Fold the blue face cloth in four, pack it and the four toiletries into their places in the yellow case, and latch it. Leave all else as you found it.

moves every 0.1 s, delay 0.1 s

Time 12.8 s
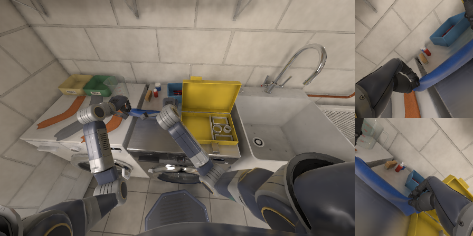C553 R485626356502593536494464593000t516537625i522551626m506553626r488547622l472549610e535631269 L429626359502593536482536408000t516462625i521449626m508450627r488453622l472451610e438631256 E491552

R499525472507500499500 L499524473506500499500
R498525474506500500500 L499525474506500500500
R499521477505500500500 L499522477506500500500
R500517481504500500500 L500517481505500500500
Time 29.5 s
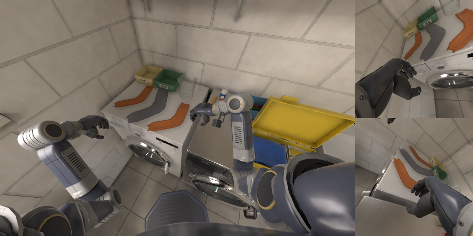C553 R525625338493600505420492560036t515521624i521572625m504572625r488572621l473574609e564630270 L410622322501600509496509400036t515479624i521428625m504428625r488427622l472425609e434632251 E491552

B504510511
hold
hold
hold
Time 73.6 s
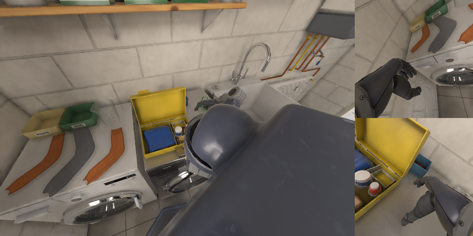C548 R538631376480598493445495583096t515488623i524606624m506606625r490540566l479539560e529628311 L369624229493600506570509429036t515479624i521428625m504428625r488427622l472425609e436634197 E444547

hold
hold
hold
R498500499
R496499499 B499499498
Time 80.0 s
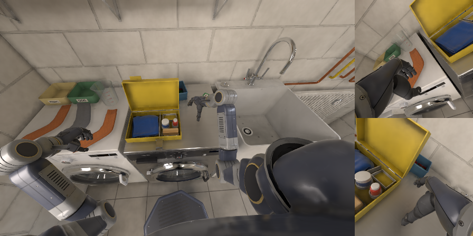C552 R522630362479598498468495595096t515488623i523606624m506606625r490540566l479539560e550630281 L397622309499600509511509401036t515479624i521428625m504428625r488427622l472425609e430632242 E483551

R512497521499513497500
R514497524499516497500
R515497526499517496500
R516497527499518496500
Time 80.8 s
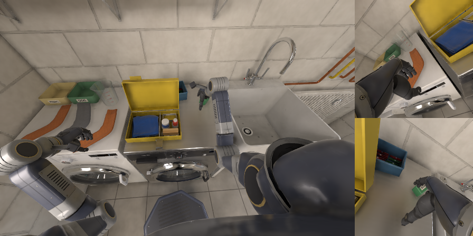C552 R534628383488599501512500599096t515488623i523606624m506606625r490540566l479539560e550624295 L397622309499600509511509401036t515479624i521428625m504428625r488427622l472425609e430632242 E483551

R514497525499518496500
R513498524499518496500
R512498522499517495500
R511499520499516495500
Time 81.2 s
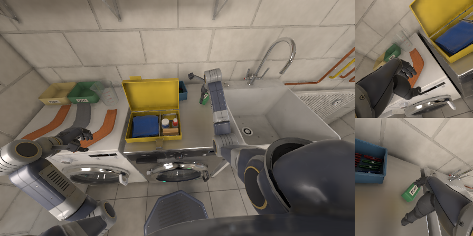C552 R540627395494600501538501593096t515488623i523606624m506606625r490540566l479539560e548617304 L397622309499600509511509401036t515479624i521428625m504428625r488427622l472425609e430632242 E483551

R510499516500514496500
R509500514500512498500
R508504512500507499500
R507508510
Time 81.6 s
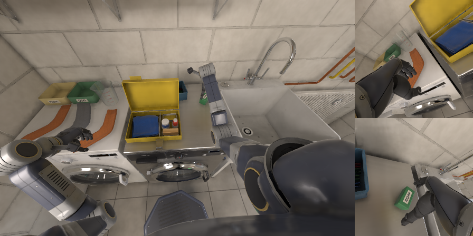C552 R545628402499600500557500582096t515488623i523606624m506606625r490540566l479539560e546610311 L397622308499600509511509401036t515479624i521428625m504428625r488427622l472425609e430632242 E483551

R505507506
R503503502
R501500500
hold
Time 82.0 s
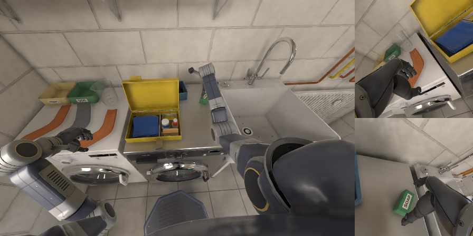C552 R547630406500600500558500581096t515488623i523606624m506606625r490540566l479539560e546608312 L397622308499600509511509401036t515479624i521428625m504428625r488427622l472425609e430632242 E483551

hold
hold
hold
R501499498
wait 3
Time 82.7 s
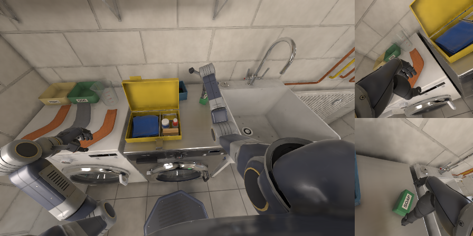C552 R548630406500600500558500581096t515488623i523606624m506606625r490540566l479539560e546609312 L397622308499600509511509401036t515479624i521428625m504428625r488427622l472425609e430632242 E483551

R500510498t500505501i500494501m500495500
R500519498
R500521498i500495501m500495500
R500517498t500502500
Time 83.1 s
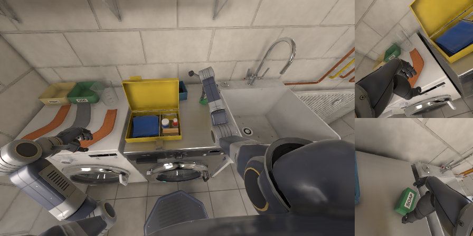C552 R548636406500600500558500581094t515492624i523600625m506602625r490540566l479539560e546610311 L397622308499600509511509401036t515479624i521428625m504428625r488427622l472425609e430632242 E483551

R500510498
R500503498m500499500
hold
hold
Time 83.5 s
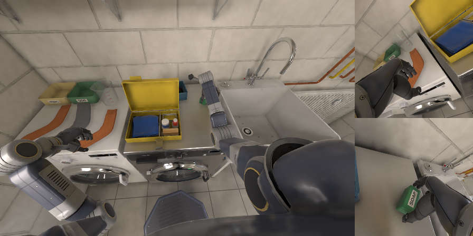C552 R548640405500600500558500581091t515494624i523600625m506600625r490540566l479539560e546612309 L397622308499600509511509401036t515479624i521428625m504428625r488427622l472425609e430632242 E483551

Rt500506500i500495500m500495500
Rt500514500i500487500m500487500
Ri500487500
Rt500511500i500489500m500488500
Rt500507501i500498501m500499500r500500499l500500499
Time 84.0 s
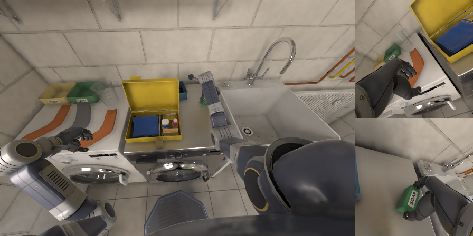C552 R548640405500600500558500581074t515502624i523591625m506591625r490540566l479539560e546612309 L397622308499600509511509401036t515479624i521428625m504428625r488427622l472425609e430632242 E483551

Rt500514501i500496501m500497500r500500497l500500497
Rt501522500i500493501m500495500
R500499499t501520500m500493500r500500497
Ri499490500m500491499r500500497l501501498
Rl501501498
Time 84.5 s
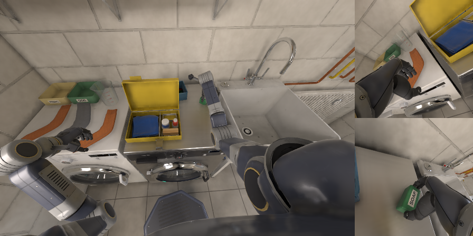C552 R548640405500600500558500581073t515504625i524592626m506592625r490540562l479540557e546612309 L397622308499600509511509401036t515479624i521428625m504428625r488427622l472425609e430632242 E483551

Rr500500497l501501498
R500497498r500500497l500500498
R498490491
R496482484500499500500r500501497l500500498
R494483479500493500500
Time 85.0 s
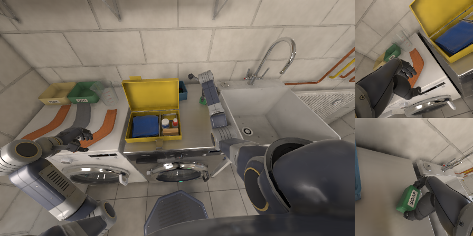C552 R547637403500600500558500581073t515503625i524591625m506592625r490540559l479540554e546612308 L397622308499600509511509401036t515479624i521428625m504428625r488427622l472425609e430632242 E483551

R494488475500486500500l500501498
R493492472500483500500
R493492470500482500500r499501499
R491492468500481500500e509514480
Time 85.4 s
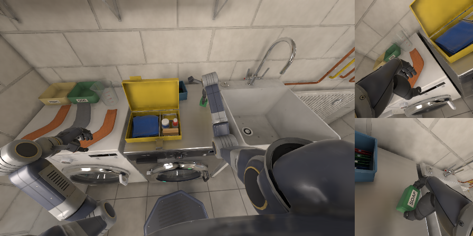C552 R544632392500600501540499591073t515503625i523591625m506592625r490541557l478541552e548619302 L397622308499600509511509401036t515479624i521428625m504428625r488427622l472425609e430632242 E483551

R490492465500481500500
R490492463500481500500r500502499l500501499
R490492462499482500500
R490491463499482500500
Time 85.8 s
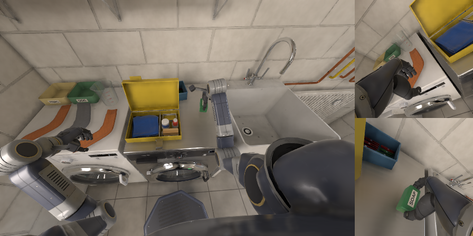C552 R539629377500600501513499599073t515503625i523591625m506592625r490543556l478542551e551625292 L397622309499600509511509401036t515479624i521428625m504428625r488427622l472425609e430632242 E483551

R489491463499481500500
R490492463499481500500
R490492464500481500500
R488492468500481500500
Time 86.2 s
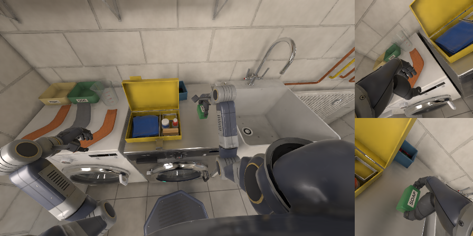C552 R535626361501600501485499599073t515503625i523591625m506592625r490543556l478542551e551629284 L397622309499600509511509401036t515479624i521428625m504428625r488427622l472425609e430632242 E483551

R487492472499481500500
R484492478499481500500
R482491484499482500500
R479491489499482500500
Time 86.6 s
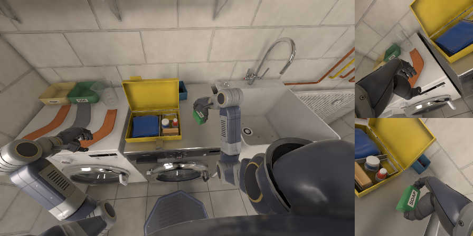C552 R527622350501600501454500589073t515503625i523591625m506592625r490543556l478542551e551630281 L397622309499600509511509401036t515479624i521428625m504428625r488427622l472425609e430632242 E483551

R476490494499481501500
R473490501500481501500
R471490507500482500500
R468490511500482500500
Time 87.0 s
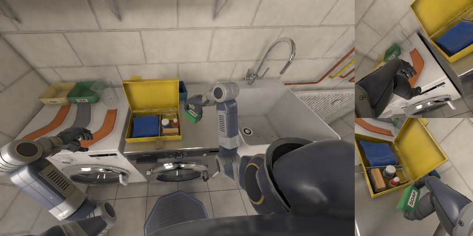C552 R517619350500600501434500575073t515503625i523591625m506592625r490543556l478542551e551628286 L397622309499600509511509401036t515479624i521428625m504428625r488427622l472425609e430632242 E483551

R467490514500481500500
R467489515500481500500
R467489515500482501500
R469491515500482501500
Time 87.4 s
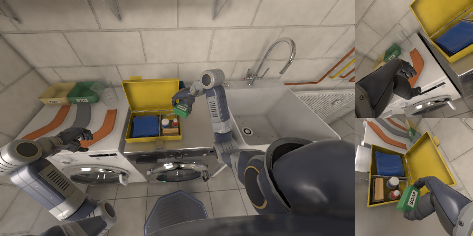C552 R502615356501600500415501553073t515503625i523591625m506592625r490543556l478542551e549621298 L397622309499600509511509401036t515479624i521428625m504428625r488427622l472425609e430632242 E483551

R473494514500482501500
R476497512501482501500
R479502510501481500500
R482512508500481500500
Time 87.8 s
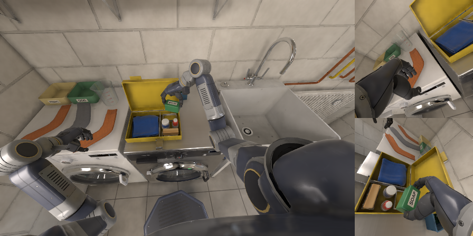C552 R491613362500600500404500527073t515503625i523591625m506592625r490543556l478542551e545613308 L397622309499600509511509401036t515479624i521428625m504428625r488427622l472425609e430632242 E483551

R485522507500482501500
R492529503501483501500
R499531500501485500500
R501528499500491500500
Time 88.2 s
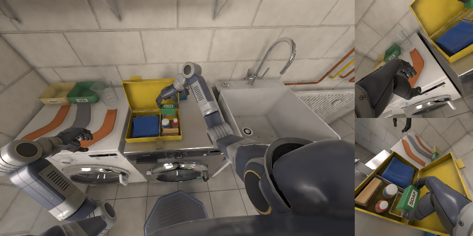C552 R485624365500600500400500500073t515503625i523591625m506592625r490543556l478542551e543610311 L397622308499600509511509401036t515479624i521428625m504428625r488427622l472425609e430632242 E483551

R501522499500496500500
R501513499
R501505499
hold
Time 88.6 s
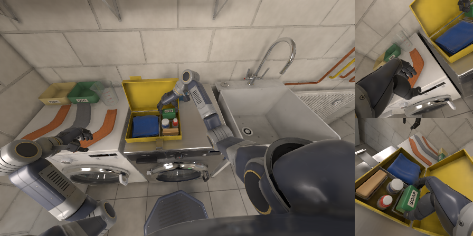C552 R486632365501600500400501494073t515503625i523591625m506592625r490543556l478542551e543612309 L397622308499600509511509401036t515479624i521428625m504428625r488427622l472425609e430632242 E483551

hold
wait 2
R502499498504500503500t502518500
R502498497507501506500
R503498496508501507500
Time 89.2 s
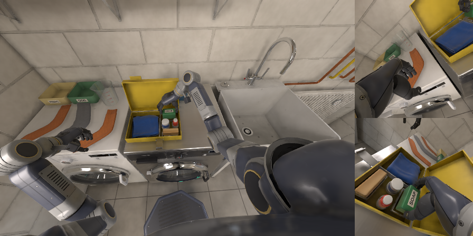C552 R486632365496600505400497495073t516503625i523591625m506591625r490543556l478542551e544615306 L397622308499600509511509401036t515479624i521428625m504428625r488427622l472425609e430632242 E483551

R502499497507500506500
R502503498504500503500
R501506499
R501505498
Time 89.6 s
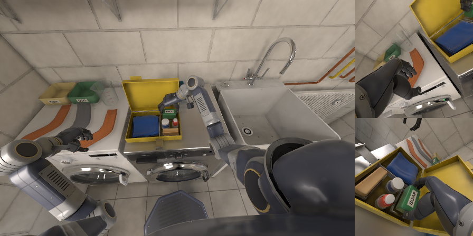C552 R486633365491599512400492495073t517503625i523591625m506591625r490543556l478542551e545618302 L397622309499600509511509401036t515479624i521428625m504428625r488427622l472425609e430632242 E483551

R502502497
R503500496
R504500496t500519500
R501503499497500498500
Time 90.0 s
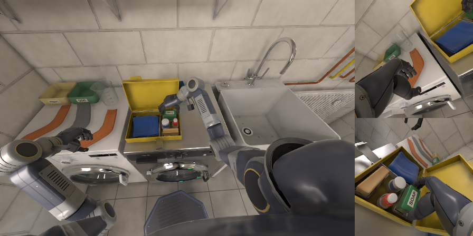C552 R487634364491599512400492495073t516503625i523591625m506591625r490543556l478542551e546620301 L397622309499600509511509401036t515479624i521428625m504428625r488427622l472425609e430632242 E483551

R498506503493500495500
R496507505491500493500
R496507505491500494500
R498503502495500496500
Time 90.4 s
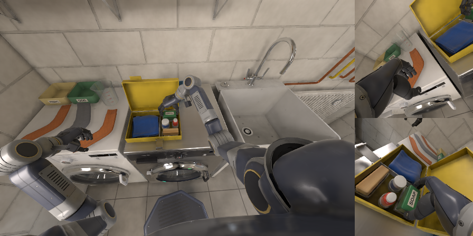C552 R486637365499600502400499495073t516503625i523591625m506591625r490543556l478542551e544616305 L397622309499600509511509401036t515479624i521428625m504428625r488427622l472425609e430632242 E483551

R500500500
hold
hold
R500499499t501514500i500493501m500494500
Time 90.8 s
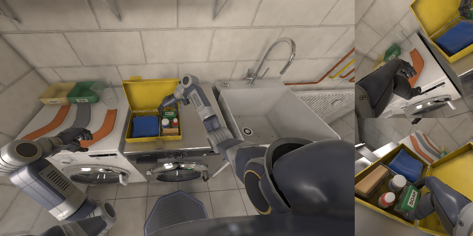C552 R486638366501600499400501495073t516503625i523591625m506591625r490543556l478542551e543614307 L397622308499600509511509401036t515479624i521428625m504428625r488427622l472425609e430632242 E483551

Rt500505500i500498500m500498500
Rt500499500i500501500m500501500
Rt500498500i500502500m500502500
Rt500497500i500503500m500503500
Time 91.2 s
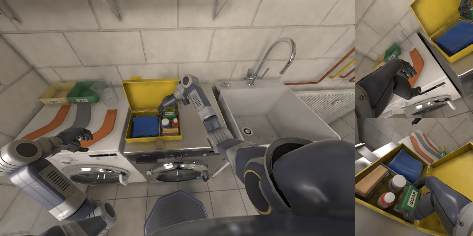C552 R486638366501600499400501495076t516502625i524592625m506593625r490543556l478542551e543614307 L397622308499600509511509401036t515479624i521428625m504428625r488427622l472425609e430632242 E483551

Rt500496500i500504500m500504500
Rt500494500i500506500m500506500r500498504l501498503
Rm500505500r500499503l501497504
Rt500497500r500498507l500499504
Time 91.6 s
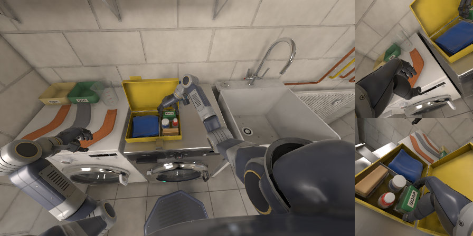C552 R486638366501600499400501495087t515497625i524599625m506598625r490542558l478541552e543614307 L397622309499600509511509401036t515479624i521428625m504428625r488427622l472425609e430632242 E483551

Rt499497499r500499504l500499502
R501497499t499496499l500500502 L499499498
R501486499r500500502 L490499492500498500500
R501473500500501500500r500500502l500500502 L479499485500496500500
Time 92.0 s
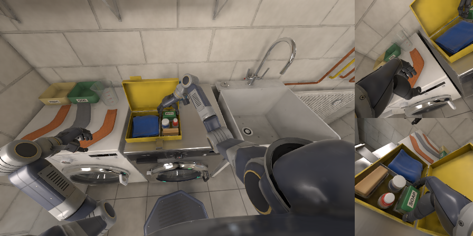C552 R486637365501600499400501495089t515495625i524600625m506600625r490541562l478540556e543614307 L396622308499600509511509401036t515479624i521428625m504428625r488427622l472425609e430632242 E483551

R501464499500507501500t500499500r500500502e502491509 L469499479500494500500
R499461498500514501500r500500502l500500502 L463499475500492500500
R495461495500517501500t500501500 L462499474500492500500
R489461492500518501500 L464500476499493500500
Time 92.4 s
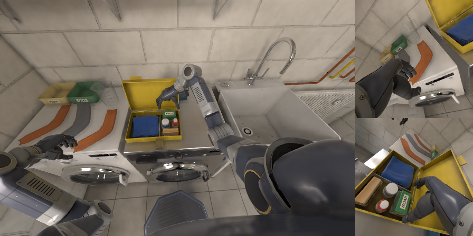C552 R485622365500600499400500509092t515493624i524600625m506600625r490541565l478540558e543611310 L382622299498600509521509403036t515479624i521428625m504428625r488427622l472425609e427632242 E483551

R486464490500518501500r500499501l501500501 L471500481499494500500
R484468489500518501500 L480499486500495501500
R482469489500519501500 L491499492
R480468491501519501500l500499501 L498499497
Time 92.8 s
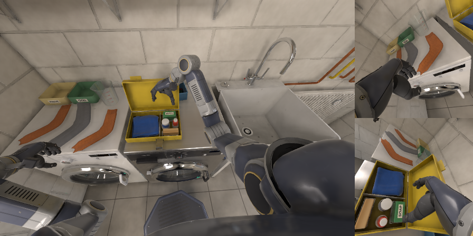C552 R479606362498600500407498536091t515494624i524600625m506600625r490540566l479540559e540609312 L371622292497600508529509405036t515479624i521428625m504428625r488427622l472425609e423630243 E483551

R478469497501519501500
R477470504501518501500
R478474509501518501500
R480477513501519501500
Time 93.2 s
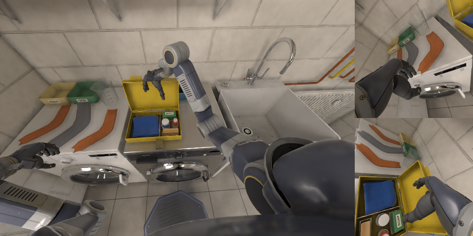C552 R468592363497600502423496563091t515494624i524600625m506600625r490540566l478539560e530600317 L371622292497600508529509405036t515479624i521428625m504428625r488427622l472425609e423630243 E483551

R480478518501519501500
R478478522502518501500
R478479524502518501500
R478480526502519501500
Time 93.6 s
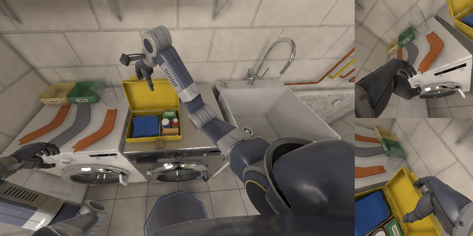C552 R459584371497600504441495580091t515494624i524600625m506600625r490540566l478539560e523592319 L371622292497600508529509405036t515479624i521428625m504428625r488427622l472425609e423630242 E483551

R478481526502519500500
R479483525502519500500
R482485522502519501500
R484489519502518501500
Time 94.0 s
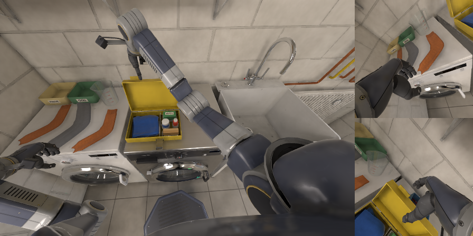C552 R450576382498600506466493594091t515494624i524600625m506600625r490540566l478539560e512577321 L371622292497600508529509405036t515479624i521428625m504428625r488427622l472425609e423630242 E483551

R485497518502517501500
R487506517501516501500
R493518511501512500500
R499527504501507500500
